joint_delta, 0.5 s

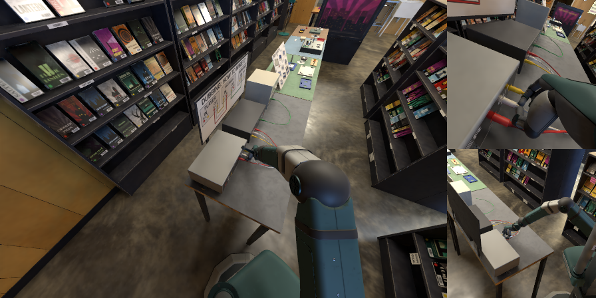R joints -59 50 89 4 41, 377 589 32, -28 29 -91, 88 45 -13, 0, tips 18 35 107, 19 52 108, 6 44 67. Torso joints 665. Base. Head 57 51. Camera -19 237 750, 34 52 -78, 84 -54 0

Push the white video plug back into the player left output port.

R509492516493493501t500503499i500497498m500499502 B500500499
